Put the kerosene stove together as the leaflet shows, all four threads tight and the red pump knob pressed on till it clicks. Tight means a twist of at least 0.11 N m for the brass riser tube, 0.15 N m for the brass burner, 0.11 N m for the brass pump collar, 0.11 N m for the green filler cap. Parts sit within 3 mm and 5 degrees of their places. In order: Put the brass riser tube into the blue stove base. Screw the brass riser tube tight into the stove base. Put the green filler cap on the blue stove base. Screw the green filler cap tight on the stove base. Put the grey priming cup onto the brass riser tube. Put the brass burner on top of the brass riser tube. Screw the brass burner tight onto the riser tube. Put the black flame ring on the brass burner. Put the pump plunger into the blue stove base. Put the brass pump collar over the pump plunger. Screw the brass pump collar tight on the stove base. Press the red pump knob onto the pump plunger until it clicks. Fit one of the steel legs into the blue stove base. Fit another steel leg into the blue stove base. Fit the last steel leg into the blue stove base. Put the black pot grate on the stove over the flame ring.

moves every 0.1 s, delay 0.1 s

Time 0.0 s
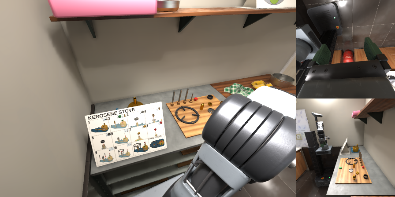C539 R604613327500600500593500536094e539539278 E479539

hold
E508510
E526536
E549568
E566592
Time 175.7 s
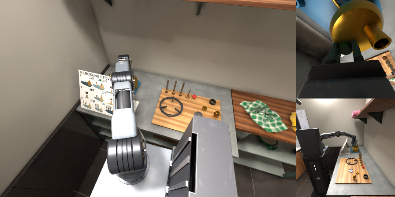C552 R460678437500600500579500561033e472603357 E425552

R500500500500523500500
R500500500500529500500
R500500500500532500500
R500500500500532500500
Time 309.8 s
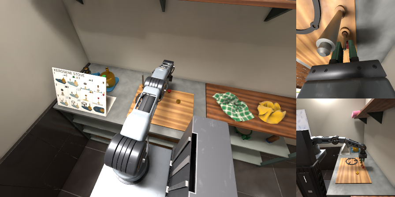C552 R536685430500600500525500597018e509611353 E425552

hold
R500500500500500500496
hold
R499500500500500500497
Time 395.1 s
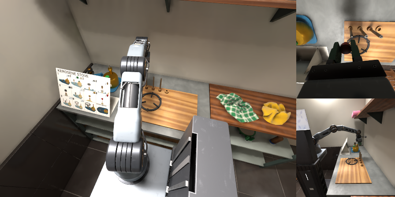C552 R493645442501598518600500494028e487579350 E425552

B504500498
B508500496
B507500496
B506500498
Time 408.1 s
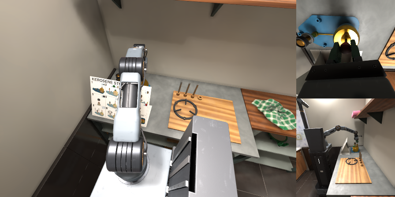C552 R489656441501598518600500495028e486580351 E425552

hold
R500501499
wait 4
R500501499499500500514
hold
hold
hold
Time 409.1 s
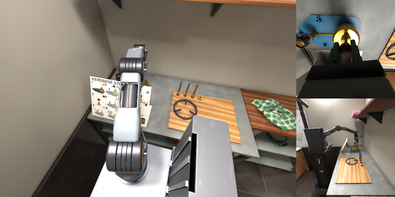C552 R489657441501598518600500495033e486581352 E425552

hold
hold
hold
hold
R500494499
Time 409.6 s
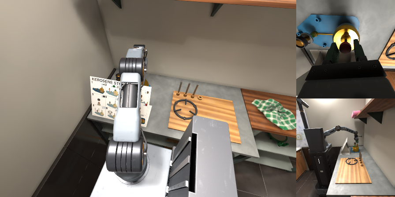C552 R489657441501598517600500495042e486581352 E425552

R500487498
R502480497
R505478496
R509482495
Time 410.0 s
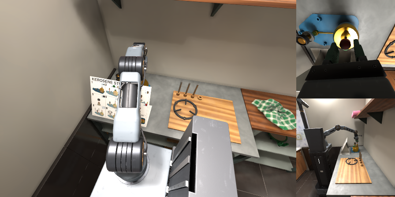C552 R489651440501598517600500495042e486576349 E425552

R512488495
R510492496
R506495497
R503497499
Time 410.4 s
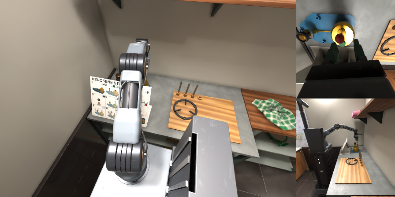C552 R493646438501598517600500495042e488573348 E425552

hold
hold
hold
R514502497500502500490
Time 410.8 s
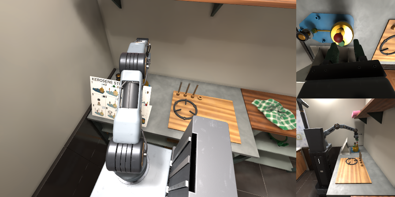C552 R494645438501598517600500495042e488573348 E425552

R529504493500504500500
R537503491500505500500
R538503491499506500500
R539504491499507500500
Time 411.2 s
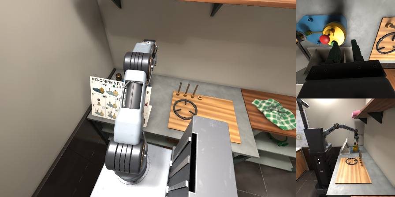C552 R508646434502599517599500487032e494572346 E425552

R542506489499508500500
R543507489499508500500
R543508490499507500500
R544508490499507500500
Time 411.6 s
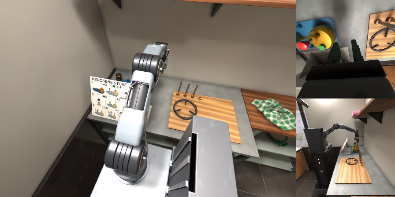C552 R527650430503599515597500476032e503573345 E425552

R544508489499507500500
R542511488499507500500
R540512490499507500500
R539512491499507500500
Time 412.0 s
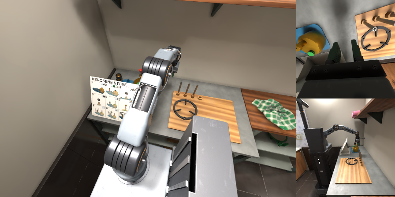C552 R546654425504599513594501465032e512578345 E425552

R538511492500507500500
R532512493500505499500
R526512494500503499500
R521511494
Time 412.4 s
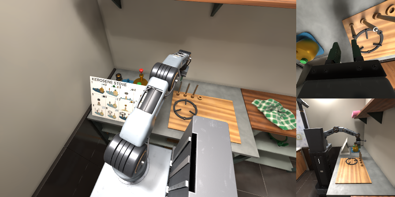C552 R560659422506599512591500458032e519585344 E425552

R517509495500501500500
R510505497500501500500
hold
hold
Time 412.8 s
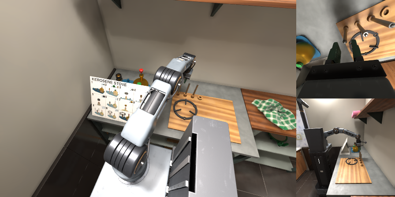C552 R565662420506599512590500457032e521588344 E425552

hold
hold
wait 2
R500504502
R500509504
